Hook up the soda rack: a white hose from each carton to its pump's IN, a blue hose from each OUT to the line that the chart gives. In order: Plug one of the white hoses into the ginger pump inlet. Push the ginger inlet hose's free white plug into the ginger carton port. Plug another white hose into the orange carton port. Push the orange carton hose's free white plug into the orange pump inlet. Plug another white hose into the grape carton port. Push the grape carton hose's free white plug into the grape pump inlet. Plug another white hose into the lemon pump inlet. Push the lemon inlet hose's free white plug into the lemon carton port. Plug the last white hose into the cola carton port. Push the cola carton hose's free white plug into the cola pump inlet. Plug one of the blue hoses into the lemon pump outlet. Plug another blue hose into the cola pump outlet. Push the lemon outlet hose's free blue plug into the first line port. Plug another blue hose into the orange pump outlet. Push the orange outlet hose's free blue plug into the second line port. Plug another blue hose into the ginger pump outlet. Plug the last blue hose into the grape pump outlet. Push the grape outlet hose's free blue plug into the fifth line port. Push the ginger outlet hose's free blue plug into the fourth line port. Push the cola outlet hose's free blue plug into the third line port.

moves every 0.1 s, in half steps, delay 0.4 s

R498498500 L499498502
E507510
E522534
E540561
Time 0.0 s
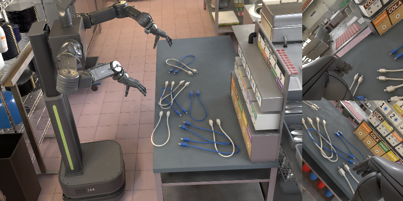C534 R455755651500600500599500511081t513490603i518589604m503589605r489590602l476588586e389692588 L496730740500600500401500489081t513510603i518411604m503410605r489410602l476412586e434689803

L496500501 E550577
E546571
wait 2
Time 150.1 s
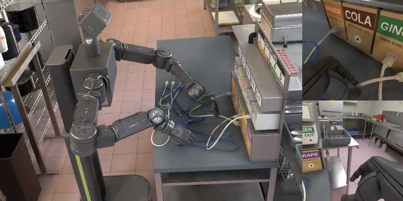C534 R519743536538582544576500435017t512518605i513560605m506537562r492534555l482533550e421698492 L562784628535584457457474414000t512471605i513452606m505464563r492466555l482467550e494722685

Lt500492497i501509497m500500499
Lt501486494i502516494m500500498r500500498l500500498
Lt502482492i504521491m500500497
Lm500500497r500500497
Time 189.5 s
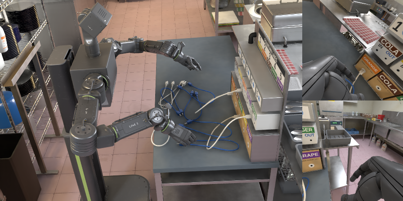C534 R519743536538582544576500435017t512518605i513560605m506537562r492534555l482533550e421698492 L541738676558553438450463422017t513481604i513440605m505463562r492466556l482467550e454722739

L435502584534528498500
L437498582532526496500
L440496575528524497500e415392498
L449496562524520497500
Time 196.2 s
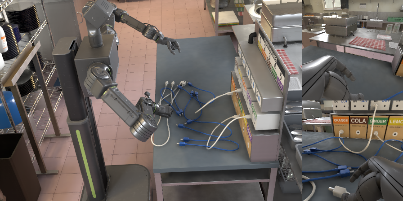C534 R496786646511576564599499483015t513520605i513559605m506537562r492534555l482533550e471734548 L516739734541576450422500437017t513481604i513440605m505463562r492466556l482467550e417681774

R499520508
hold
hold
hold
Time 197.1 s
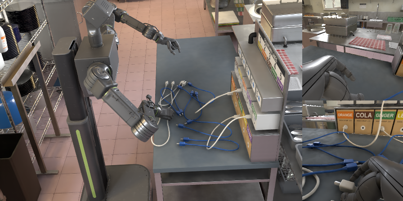C534 R497793650510576564599499485014t514521605i513559605m506537562r492534555l482533550e471739553 L516739734541576450422500437017t513481604i513440605m505463562r492466556l482467550e417681774

Rt498505500i500494500
Rt498506500i500494500
Rt499505498i500495498
R498504500500498500500t500512495i502487495m500500499r500500499l500500499
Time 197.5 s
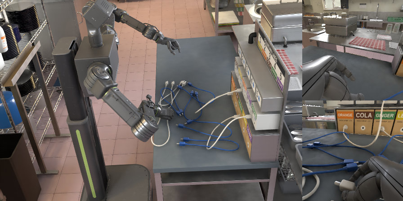C534 R497793650510576564599499485008t514525605i513555606m506537562r492534555l482533550e471739553 L516739734541576450422500437017t513481604i513440605m505463562r492466556l482467550e417681774

Rt500520492i503480492m500500497r500500497l501500498
Rt501522491i504479491
Rm500500497l501500498
R500492498i504480492m500500497r500500498l500500498
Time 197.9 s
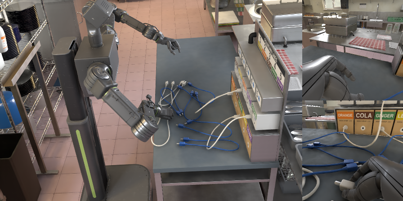C534 R497793650510576564599499485005t514527605i513552605m506537562r492534555l482533550e471739553 L516739734541576450422500437017t513481604i513440605m505463562r492466556l482467550e417681774

R502476498r500500498l500500498e512486499
R509454495502502502500t500518493i502482493m500500497r500500498l500500498
R519434486504506502500t501511497i498488496r500500498
R527428473507512505500t503509498i498490497m500500498r500500498l500501498e509456473
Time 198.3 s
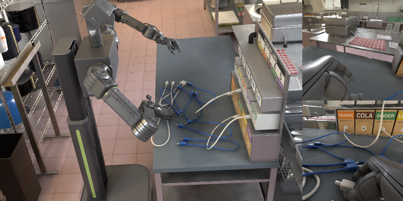C534 R497793650510576564599499486004t514528604i513552605m506537559r492534552l483533548e471739553 L516739734541576450422500437017t513481604i513440605m505463562r492466556l482467550e417681774

R534430462509518507500t504509497m500500498r500501498
R540440449513522511500t503510497m500500498r500501498
R543450437516528512500m500501498l500501499
R546456428518532514500
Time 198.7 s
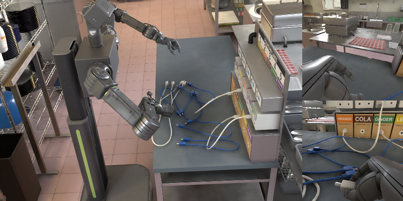C534 R499786649510576564599500484004t512528604i513552605m506537555r492534550l482533545e473736552 L517739734541576450422500437017t513481604i513440605m505463562r492466556l482467550e417681774

R548458424518534514500e470460449
R550458424520534514500
R550458426520534516500t500510497r500501499
R550460428520534516500
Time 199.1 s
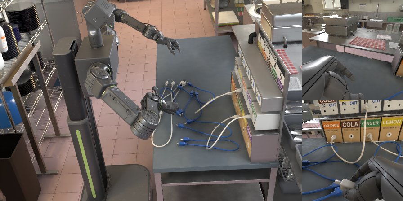C534 R506776641514572568596507472005t515528605i513552606m506538553r492535548l482534544e472729546 L517739734541576450422500437017t513481604i513440605m505463562r492466556l482467550e417681774

R550460428518534516500
R548462426518534516500t500512496i502488496e476462467
R545464422518536514500t500510497i502490497l500501499
R545462420518536514500t500511497i502489496
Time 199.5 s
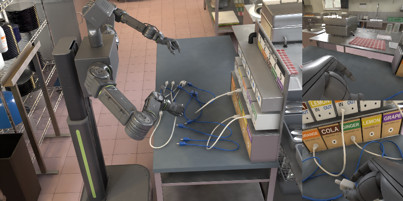C534 R514770630521566572588519456005t515528604i513552606m506538553r492535547l482535543e467723538 L516739734541576450422500437017t513481604i513440605m505463562r492466556l482467550e417681774

R545460418520536514500t500510497
R545460422520534516500i501490497
R550464426520534516500t501512496i502488496
R553468438518534516500t501514495i502486495e497472492
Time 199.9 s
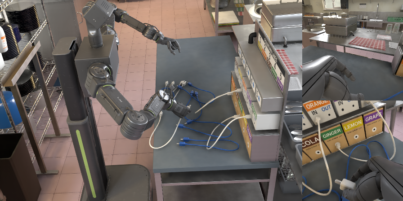C534 R522764618530561574576531443005t514528604i513552606m506538553r492536547l482535543e462717532 L517739734541576450422500437017t513481604i513440605m505463562r492466556l482467550e417681774

R559470451518534516500t501516494i503484494
R562472465518536514500t501518493i503482493
R568476478518536514500t502520493i504480492
R573478490518536514500t502520492i504479491
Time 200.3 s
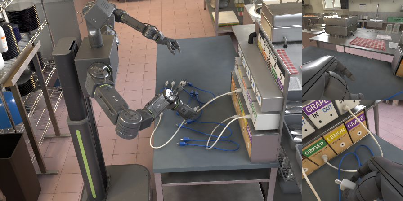C534 R532757605540555573559546433005t514528604i513552605m506538553r492536547l482536542e458712528 L516739734541576450422500437017t513481604i513440605m505463562r492466556l482467550e417681774

R576480495518534516500
R578480499520534516500t504519492i499478490
R580480499518534516500t504520492i504479492e555496544
R580480499518536514500
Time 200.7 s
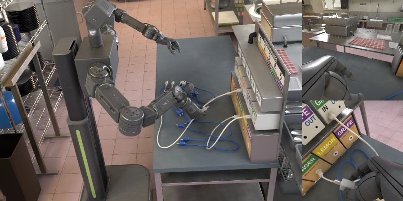C534 R543753600549552570541557429003t513529604i518552606m506538553r492536547l482536542e462710530 L517739734541576450422500437017t513481604i513440605m505463562r492466556l482467550e417681774

R580478497518536514500
R582478499518534514500
R586482498516530512500
R586486498513524511500e556492564
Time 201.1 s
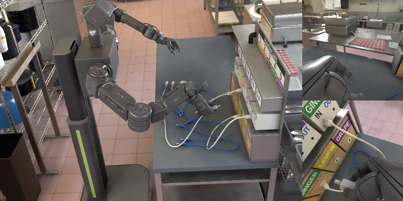C534 R555751600556550566525566429004t514529604i515552606m506538552r492536547l482536542e469710535 L517739734541576450422500437017t513481604i513440605m505463562r492466556l482467550e417681774

R582488499511520507500
R572490500
R558494499502508502500
R540496497
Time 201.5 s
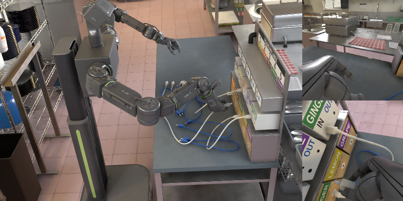C534 R570747600564549560505575434004t514529604i515552606m506538552r492536547l482536542e480710546 L517739734541576450422500437017t513481604i513440605m505463562r492466556l482467550e417681774

Rt505520492i502479490
hold
Rt504514495i502485494
Rt500509497i501491497
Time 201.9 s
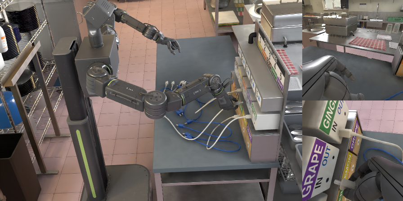C534 R580747600566549558500577436004t514529604i515552606m506538552r492536547l482536542e485709553 L517739734541576450422500437017t513481604i513440605m505463562r492466556l482467550e417681774

hold
hold
hold
hold
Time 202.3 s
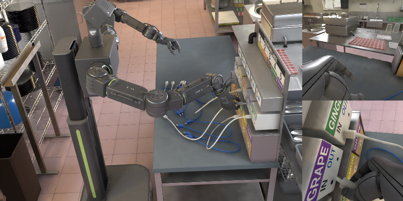C534 R582746599566549557500576435004t517528604i513552605m506538552r492536547l482536542e486708555 L517739734541576450422500437017t513481604i513440605m505463562r492466556l482467550e417681774

hold
hold
R498498500502496500500
R500498500502486502500
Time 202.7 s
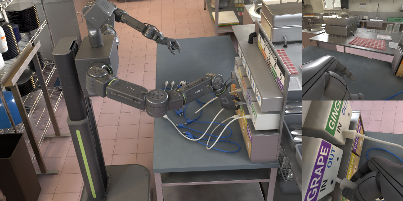C534 R582747599566549557500576435005t516528604i513552605m506538552r492536547l482536542e486709555 L517739734541576450422500437017t513481604i513440605m505463562r492466556l482467550e417681774

R502498500500478502500t499509497
R502498498500472502500
R502500498500472502500
R502500498500474502500
R502498498500480502500
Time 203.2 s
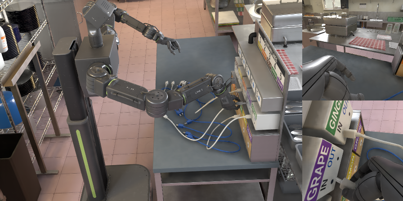C534 R582747600565549559501577436005t516528604i513552605m506538552r492536547l482536542e486709555 L517739734541576450422500437017t513481604i513440605m505463562r492466556l482467550e417681774

hold
R500498498
R502500498
R504500498
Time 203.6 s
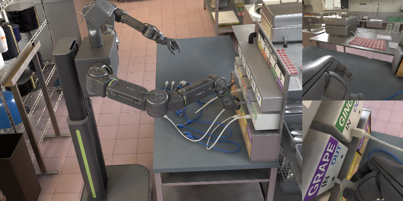C534 R583747600555549568509577436005t514527604i513552605m506538552r492536547l482536542e487709556 L517739734541576450422500437017t513481604i513440605m505463562r492466556l482467550e417681774

R504500500
R504498500
R504498500
hold
